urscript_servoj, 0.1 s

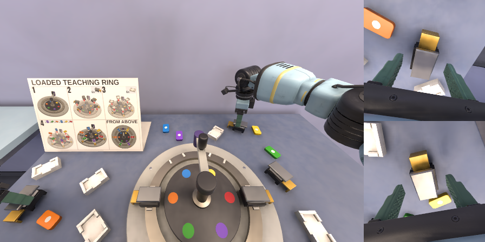R joints 128 23 -109 49 -79 89 -40, 666 -280 61, -7 -12 -99, 90 -43 -1, 72. L joints 108 107 -81 133 -93 78 -155, 321 472 61, 14 0 -99, 2 100 0, 72. Torso joints 359. Base. Head 0 41. Camera 215 0 448, 75 0 -66, 0 -100 0
servoj([2.2315, 0.3935, -1.9097, 0.8561, -1.3731, 1.5447, -0.7012]) # right
rq_move(87) # right
servoj([1.8929, 1.8750, -1.4162, 2.3187, -1.6152, 1.3691, -2.7030]) # left
rq_move(87) # left
set_torso([0.359])
set_base([0.000, 0.000, 0.0000])
set_head([0.0008, 0.7224])

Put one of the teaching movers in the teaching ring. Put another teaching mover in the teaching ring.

servoj([2.1997, 0.3914, -1.9123, 0.8553, -1.3841, 1.5135, -0.6958]) # right
servoj([1.8573, 1.8698, -1.4593, 2.3170, -1.6634, 1.3057, -2.6929]) # left
set_base([0.000, 0.000, -0.0001])
set_head([0.0030, 0.7224])
